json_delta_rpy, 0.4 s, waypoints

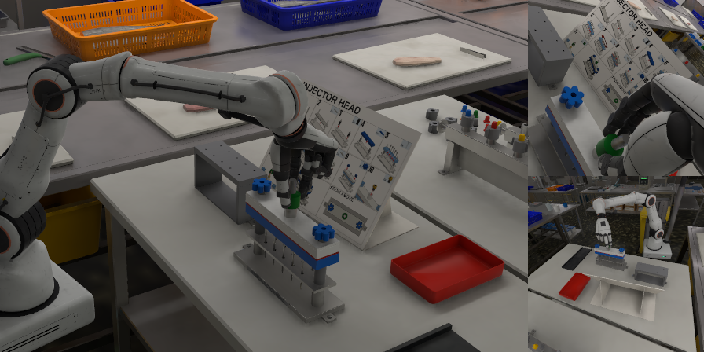R 479 -407 1067, 1 1 -100, 94 33 1, 24, tips 22 41 176, 34 86 178, 9 88 178, -14 61 80, -31 60 72. Base. Camera -518 -1332 1811, 62 63 -46, 72 -69 4

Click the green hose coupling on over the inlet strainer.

{"arm": {"position": {"x": 0.4, "y": -0.2, "z": -2.4}, "rotation": {"roll": -0.1, "pitch": -0.1, "yaw": 0.0}, "grip": 0.07, "thumb": {"thumb_x": 3.1, "thumb_y": 27.9, "thumb_z": -9.0}, "index": {"index_x": -2.7, "index_y": -14.8, "index_z": -5.0}, "middle": {"middle_x": -0.8, "middle_y": -13.8, "middle_z": -6.2}, "ring": {"ring_x": -0.1, "ring_y": 0.2, "ring_z": -0.3}, "little": {"little_x": 0.3, "little_y": 0.0, "little_z": 0.0}}}
